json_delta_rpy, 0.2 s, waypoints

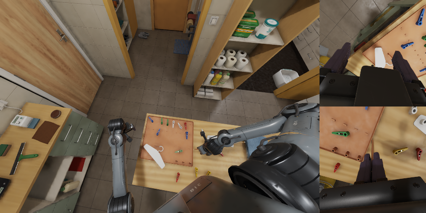R 92 -309 204, 0 0 -100, -10 -99 0, 7. L 453 96 266, 0 0 -100, 0 -100 0, 94. Base. Camera 211 -30 1041, 35 -21 -91, -51 -86 0

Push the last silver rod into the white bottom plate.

{"right": {"position": {"x": 0.9, "y": -63.3, "z": 0.0}, "rotation": {"roll": 0.0, "pitch": 0.0, "yaw": 15.0}, "grip": 0.00}, "left": {"position": {"x": 0.3, "y": 0.1, "z": 0.1}}, "base": {"forward": -0.2, "left": -0.1, "turn_left": 0.0}}
